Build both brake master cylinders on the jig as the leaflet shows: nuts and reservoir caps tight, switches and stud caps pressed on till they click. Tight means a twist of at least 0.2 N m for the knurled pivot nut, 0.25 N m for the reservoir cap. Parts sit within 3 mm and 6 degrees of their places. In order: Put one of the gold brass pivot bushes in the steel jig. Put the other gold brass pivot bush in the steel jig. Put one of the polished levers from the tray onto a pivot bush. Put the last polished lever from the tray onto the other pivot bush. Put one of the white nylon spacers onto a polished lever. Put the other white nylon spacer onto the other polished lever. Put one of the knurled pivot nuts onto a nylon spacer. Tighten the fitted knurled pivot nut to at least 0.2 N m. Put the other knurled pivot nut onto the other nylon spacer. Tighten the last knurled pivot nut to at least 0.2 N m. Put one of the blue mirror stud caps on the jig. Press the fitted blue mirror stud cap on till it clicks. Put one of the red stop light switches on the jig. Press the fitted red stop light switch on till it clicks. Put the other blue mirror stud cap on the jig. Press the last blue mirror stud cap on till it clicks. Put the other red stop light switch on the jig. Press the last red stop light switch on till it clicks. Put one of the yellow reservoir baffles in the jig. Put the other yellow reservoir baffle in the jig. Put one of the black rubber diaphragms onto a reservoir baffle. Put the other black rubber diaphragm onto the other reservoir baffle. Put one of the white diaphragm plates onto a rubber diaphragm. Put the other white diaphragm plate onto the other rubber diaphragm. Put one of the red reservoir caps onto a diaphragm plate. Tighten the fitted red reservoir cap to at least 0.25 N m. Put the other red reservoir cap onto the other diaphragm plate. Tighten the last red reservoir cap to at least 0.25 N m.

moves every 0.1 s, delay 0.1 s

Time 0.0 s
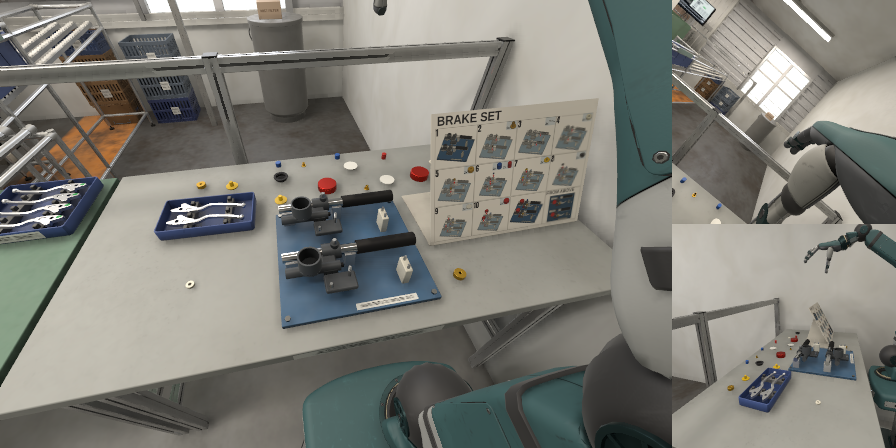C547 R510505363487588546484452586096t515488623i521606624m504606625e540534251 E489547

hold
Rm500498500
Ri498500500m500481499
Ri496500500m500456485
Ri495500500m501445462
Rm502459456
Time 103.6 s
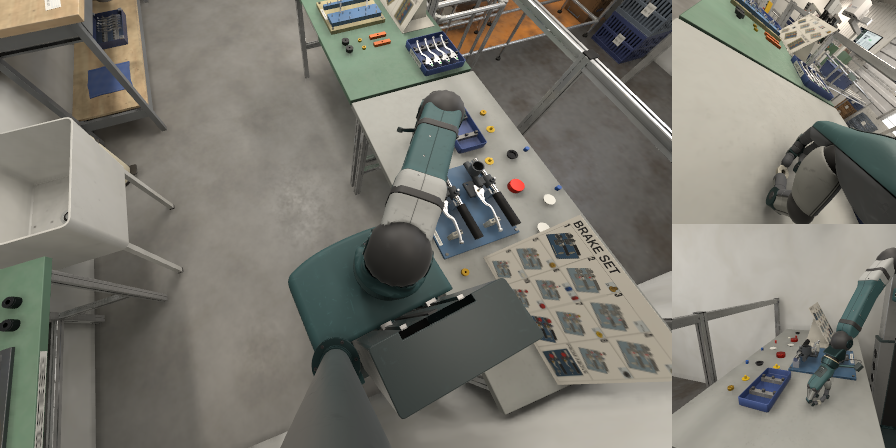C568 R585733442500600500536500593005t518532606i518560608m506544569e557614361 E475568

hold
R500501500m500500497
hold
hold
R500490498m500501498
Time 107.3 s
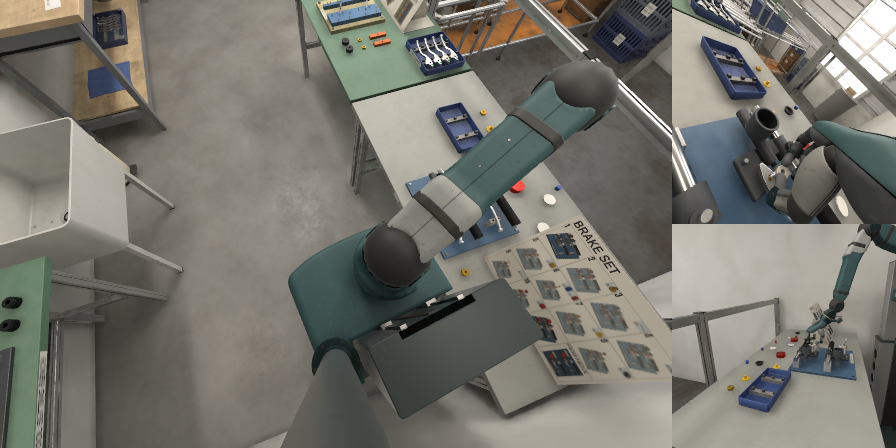C568 R631709369500600500578500562006t518532607i518560608m506545564e586574329 E475568

R500503501
R500505501
R500505501
R500505501
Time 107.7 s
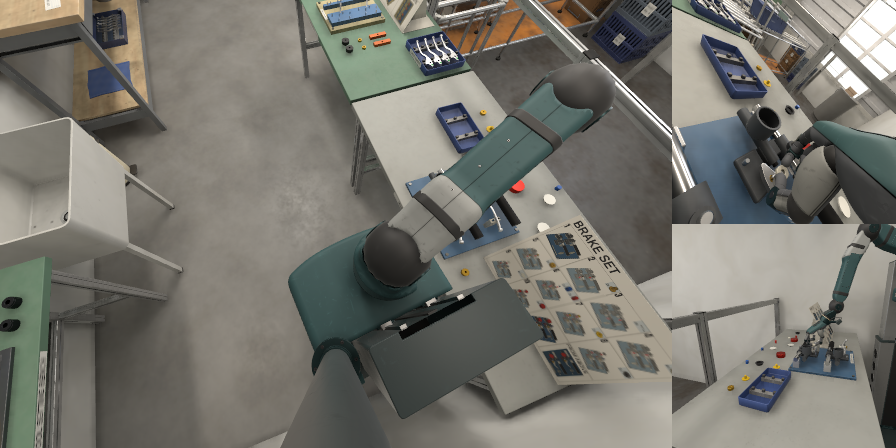C568 R631711370500600500578500562006t518532607i518560608m506545564e586576330 E475568

R500504500
R500504500
R500500500
hold
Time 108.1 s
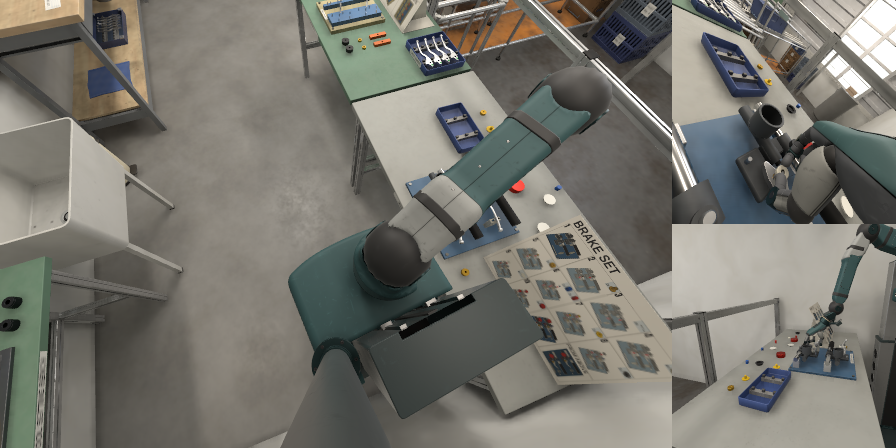C568 R631712370500600500578500562006t518532607i518560608m506545564e587577330 E475568

hold
R500499500
hold
hold
R500497500
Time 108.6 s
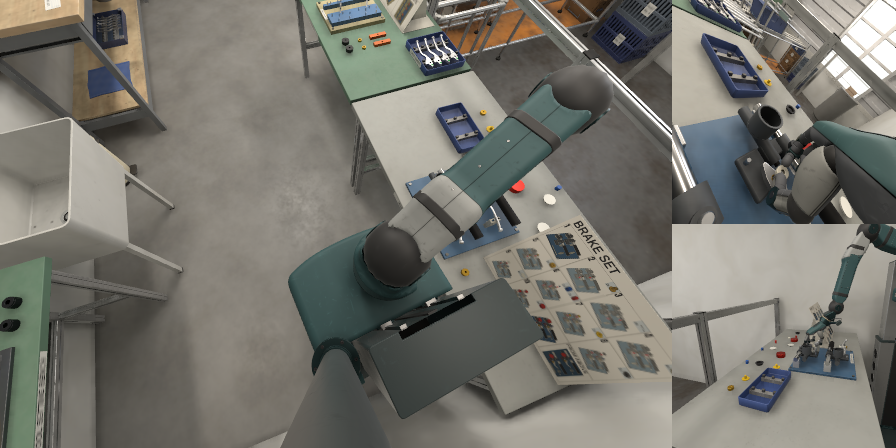C568 R631711370500600500578500562006t518532607i518560608m506545564e587576330 E475568

R500495500
R500495499
hold
hold
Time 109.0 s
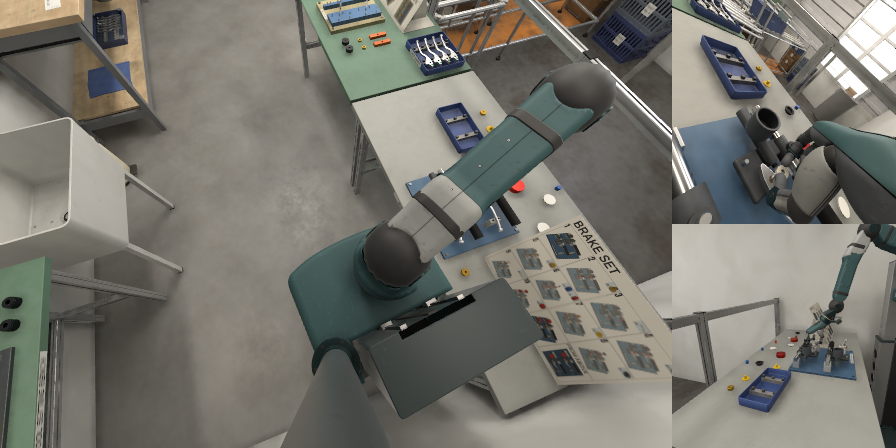C568 R631710369500600500578500562006t518532607i518560608m506545564e586575329 E475568

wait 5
R499501500
R499502499
R500503499
R500504500
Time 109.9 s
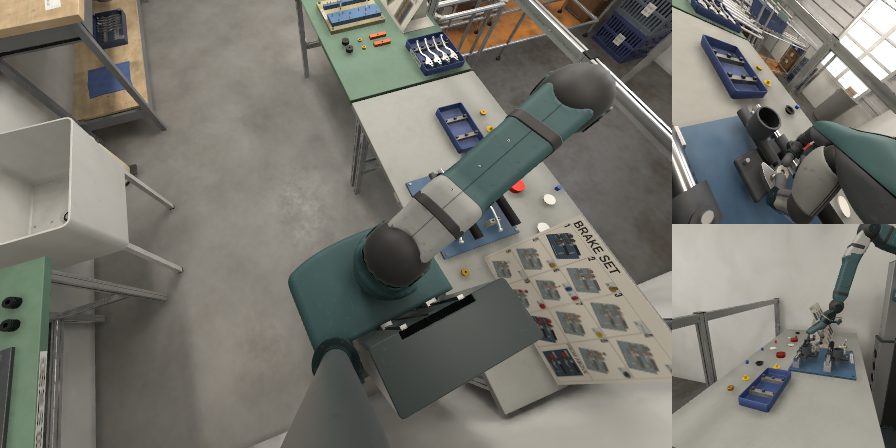C568 R631711369500600500578500562006t518532607i518560608m506545564e586575329 E475568

R500504500
R500505500
R500505500
R500506500
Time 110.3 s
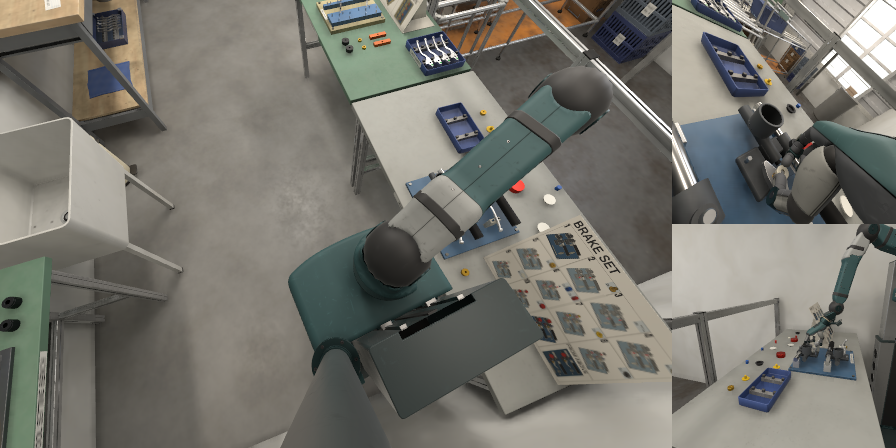C568 R631713369500600500578500562006t518532607i518560608m506545564e587577330 E475568

R500506499
R500506499
R500505499
R500504499
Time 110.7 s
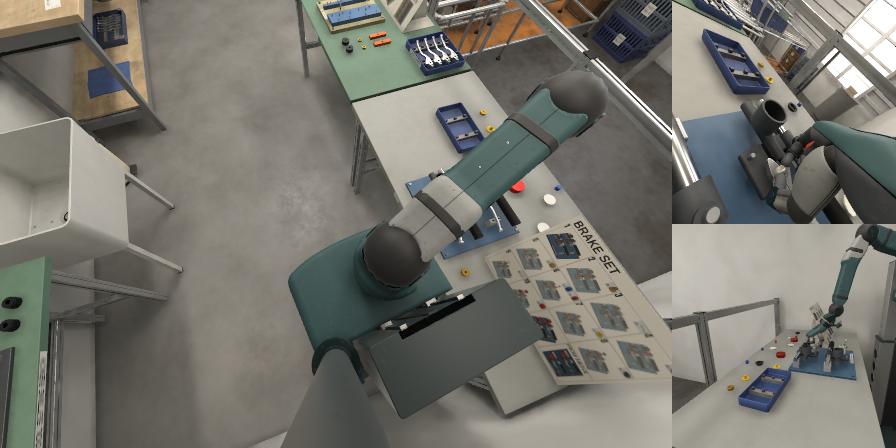C568 R631715369500600500578500562006t518532607i518560608m506545564e588579330 E475568

hold
hold
hold
Rt499501499i500497499
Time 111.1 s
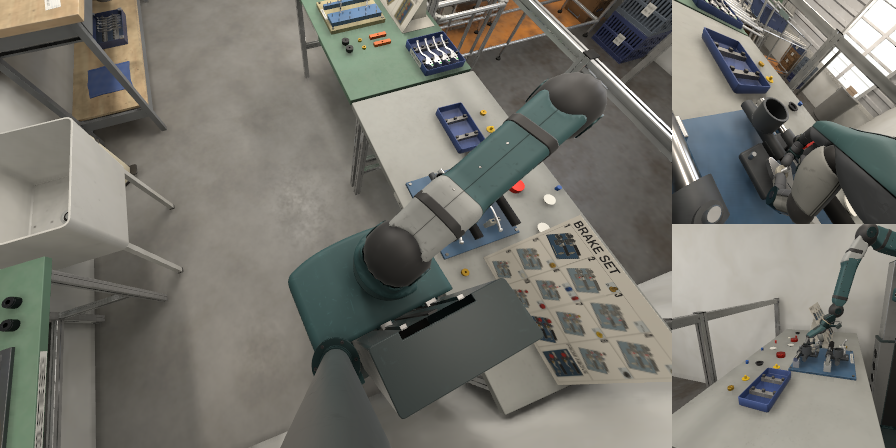C568 R631715369500600500578500562005t518532606i518560608m506545564e588580330 E475568

Rt499500500i500499500
Rt500498500i500502500
Rt500495500i500505500
Rt499492500i499509499m500499502
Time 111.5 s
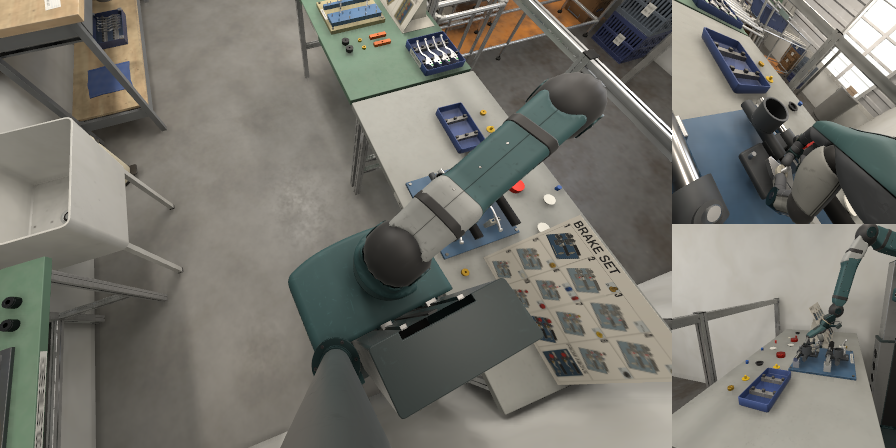C568 R631716369500600500578500562009t518530606i518562608m506545564e588580330 E475568

Rt499495500i499508499m500499505
R500500501i499504500m500499507
Rm500500506
R500494500i500499500m500500504
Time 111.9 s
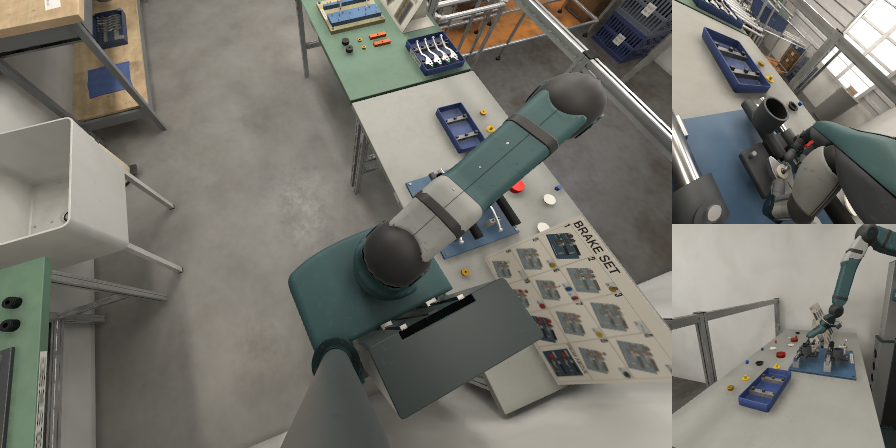C568 R631716369500600500578500562017t517525606i517569608m506543572e588580331 E475568

R499484499m500500503
R496472500
R491462502501499500500
R482461504501497499500
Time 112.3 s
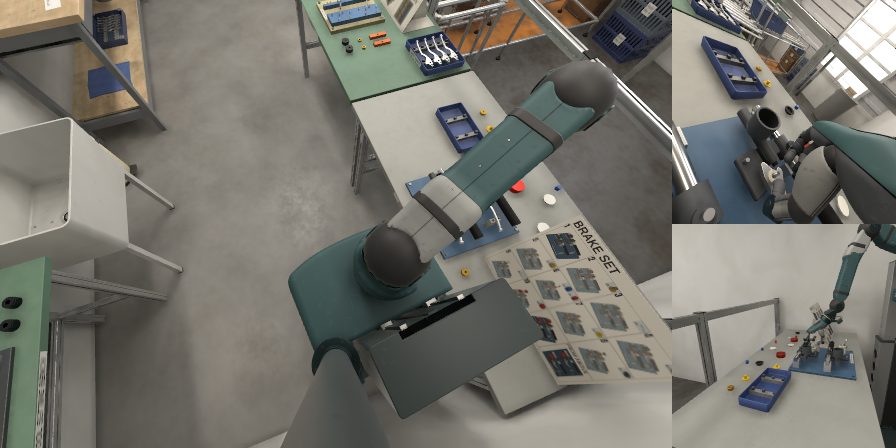C568 R629705369500600501578499563016t517525606i517569608m506543574e584570328 E475568

R470467507500495500500
R460476508500493500500
R455484508500492500500
R453491509500491500500
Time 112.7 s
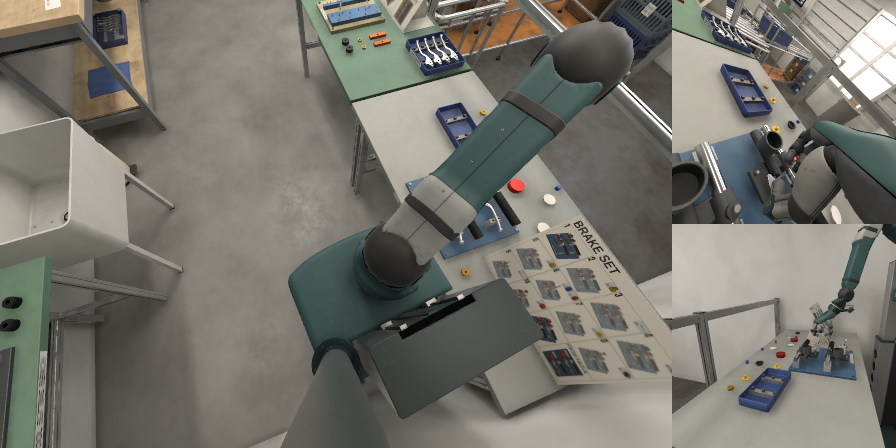C568 R614694372501600501572498570016t517525606i517569608m506543574e574559328 E475568

R452495511500490501500
R455497512499491501500
R463498512499492501500
R475499509499494501500
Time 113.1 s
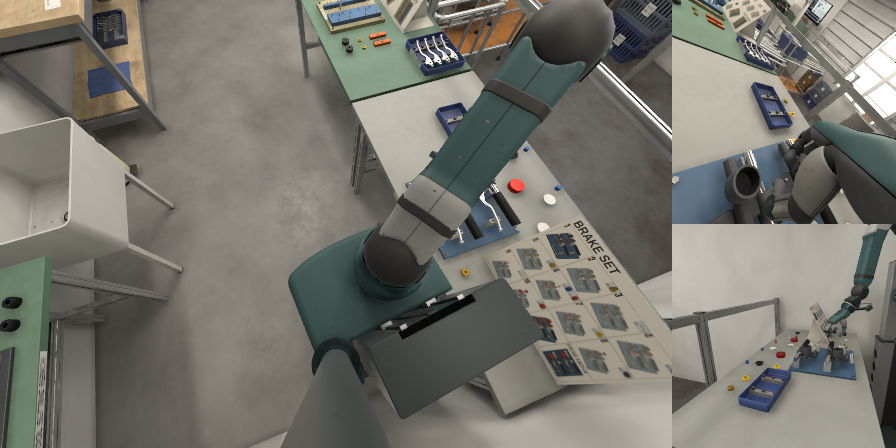C568 R596692376501600500562499579016t517525606i517569608m506543574e566555331 E475568

R488500505
hold
hold
hold
hold
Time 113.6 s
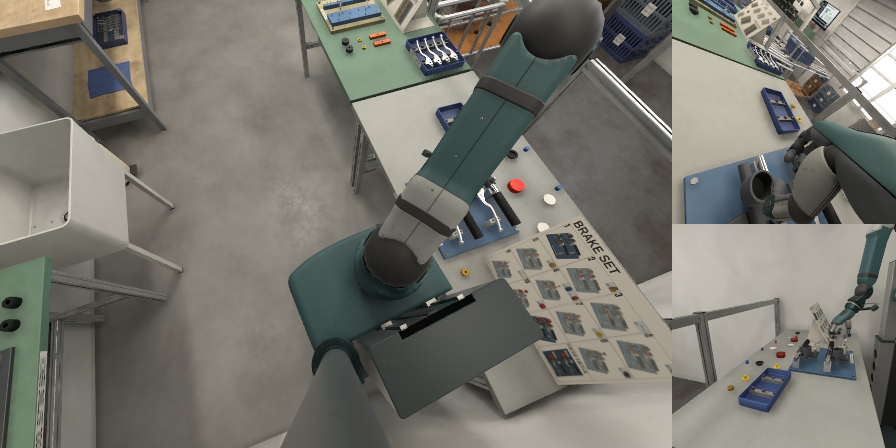C568 R593692377500600500560500580016t517525606i517569608m506543574e564555332 E475568

hold
R500497500e500497500
R500490500e500491500
R499483500e500483500
R499478500e499478500
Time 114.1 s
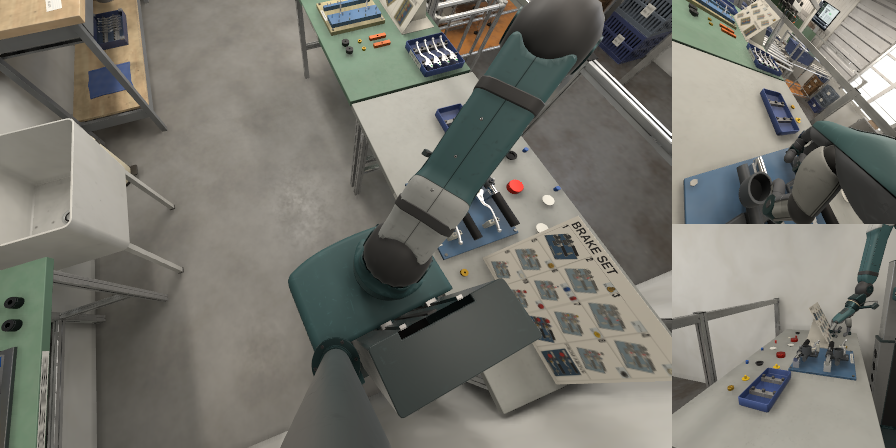C568 R593692377500600500560500580016t517525606i517569608m506543574e564556332 E475568

R500474500e498475497
R500475500e498476497
R500478500e499479499
R500480500e500480500
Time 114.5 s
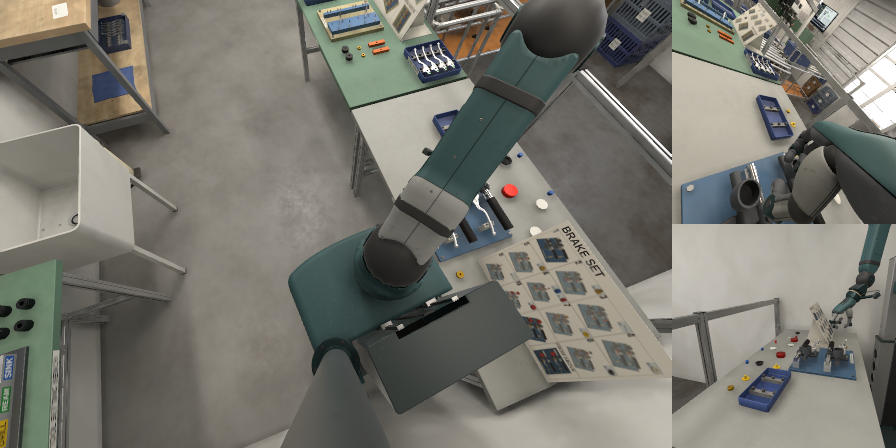C568 R593690377500600500560500580016t517525606i517569608m506543574e563554331 E475568

R500481500e501481501
R500480500e500479500
R500481500e501481501
R500480500e500480500
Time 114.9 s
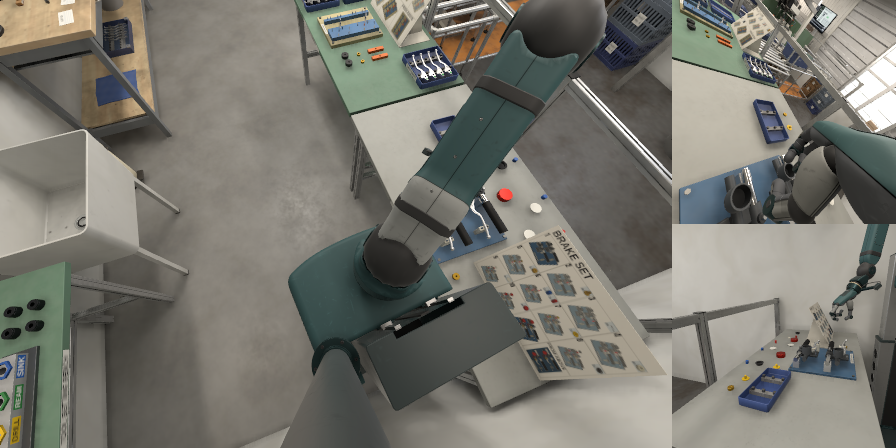C568 R593690377500600500560500580016t517525606i517569608m506543574e563554332 E475568

R500480500e500480500
R500479500e500480500
R500480500e501480501
R500482500e502481502
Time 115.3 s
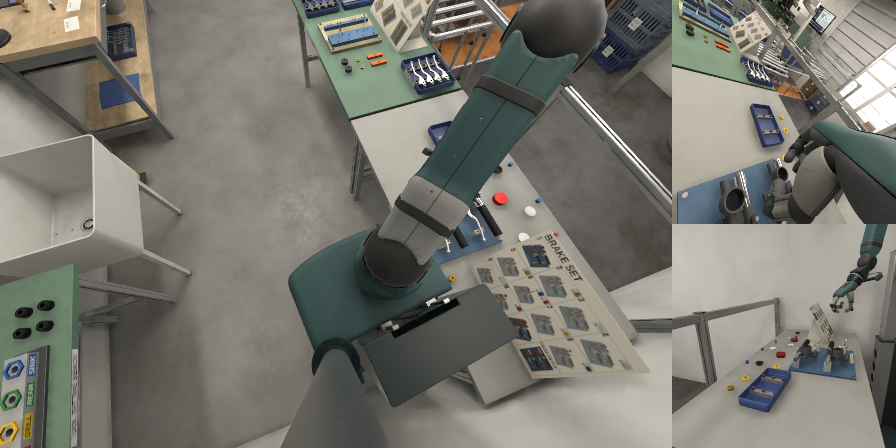C568 R593691377500600500560500580016t517525606i517569608m506543574e564555332 E475568

R500486500e503485504
R500493500
R500498500
hold
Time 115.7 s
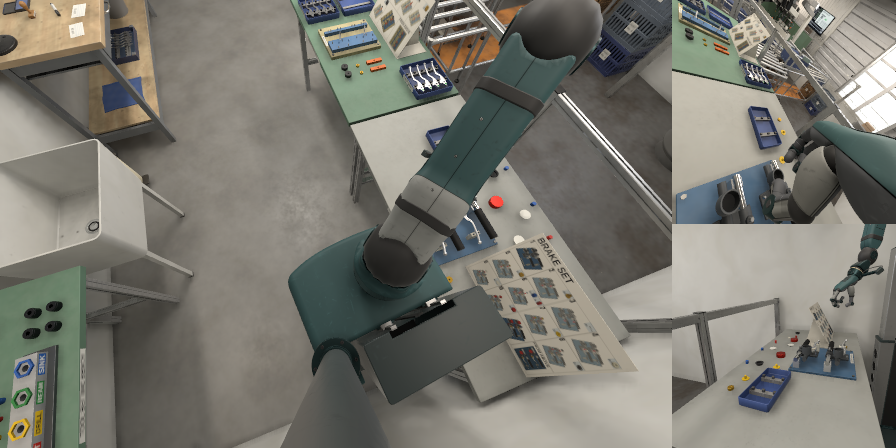C568 R593693377500600500560500580016t517525606i517569608m506543574e564555333 E475568

hold
hold
hold
B500500497
B500500490
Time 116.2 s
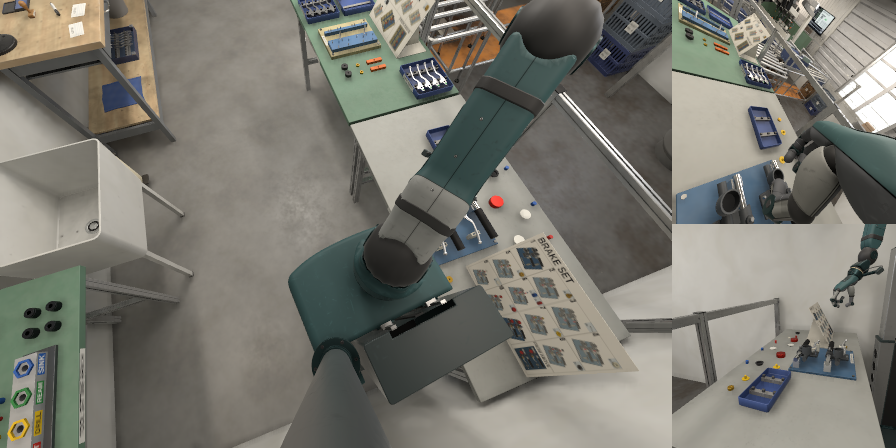C568 R593692377500600500560500580016t517525606i517569608m506543574e564555332 E475568

B500500480
B501500470
R501500500 B501500461
B501500453
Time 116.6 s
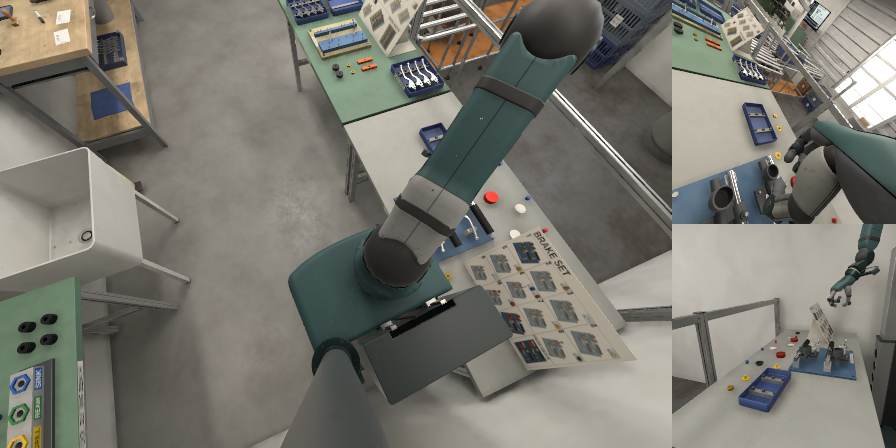C568 R593692377500600500560500580016t517525606i517569608m506543574e564555332 E475568

B500500446
B501500439
R501500499 B501500432
B501500427
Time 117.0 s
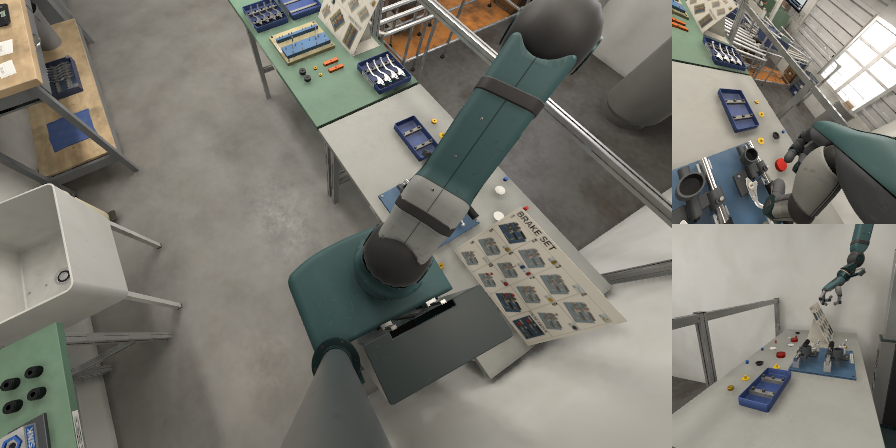C568 R593692377500600500560500580016t517525606i517569608m506543574e564555333 E475568

B501500423
B501500419
B501500417
B501500416
